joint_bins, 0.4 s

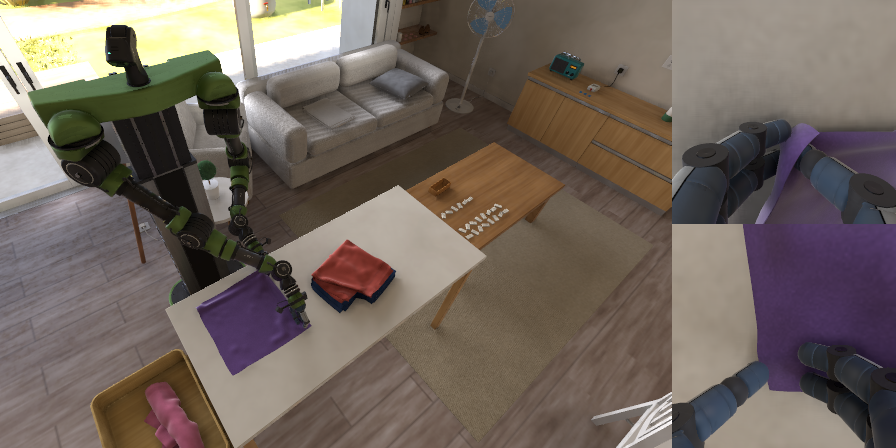R joints -41 41 28 -71 -41 -91, 665 153 803, 37 -4 -93, -93 3 -37, 20, tips 0 -19 145, 12 18 147, -12 18 147. L joints -32 -36 114 -68 -37 -101, 365 164 804, 46 4 -88, 88 8 47, 0, tips 0 6 146, 12 -4 148, -12 -3 147. Torso joints 658. Base. Camera 1217 -205 2140, -49 45 -75, 62 78 5

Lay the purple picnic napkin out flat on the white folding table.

128 128 128 128 128 128 45 128 128 128 128 128 128 128 128 128 126 125 129 124 127 133 0 128 128 128 128 128 128 128 128 128 128 128 128 128
